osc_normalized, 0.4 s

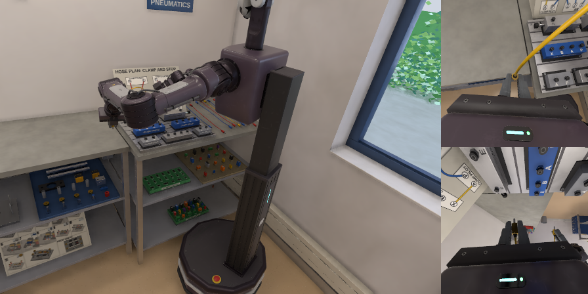R 582 68 1019, 47 62 -62, -86 47 -18, 13. L 521 325 992, 49 -31 -82, -54 -84 -1, 13. Base. Camera -458 1032 1612, 43 -75 -51, -82 -56 14

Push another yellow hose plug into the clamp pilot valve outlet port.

[-0.114, 0.304, -0.173, -0.148, 0.353, -0.150, 1.00, -0.015, 0.098, -0.007, -0.001, 0.002, 0.027, 1.00, 0.000, 0.000, 0.000]
